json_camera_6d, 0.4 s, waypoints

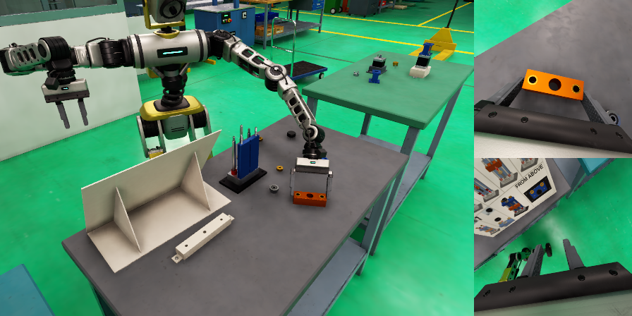R -480 -106 912, 6 90 44, -92 22 -33, 40. L 250 124 1047, -9 99 -12, -99 -8 13, 110. Base. Camera 703, 0 -84 -55
{"right": {"position": [-0.480, -0.106, 0.912], "rotation": [0.395, 0.380, -0.836, -0.917, 0.219, -0.333], "gripper": 0.040}, "left": {"position": [0.250, 0.124, 1.047], "rotation": [-0.115, -0.126, -0.985, -0.989, -0.079, 0.125], "gripper": 0.110}, "base": [0.000, 0.000, 0.000]}

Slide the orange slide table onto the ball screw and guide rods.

{"right": {"position": [-0.480, -0.106, 0.912], "rotation": [0.395, 0.380, -0.836, -0.917, 0.219, -0.333], "gripper": 0.040}, "left": {"position": [0.250, 0.124, 1.047], "rotation": [-0.115, -0.126, -0.985, -0.989, -0.079, 0.125], "gripper": 0.098}, "base": [0.000, 0.000, 0.001]}
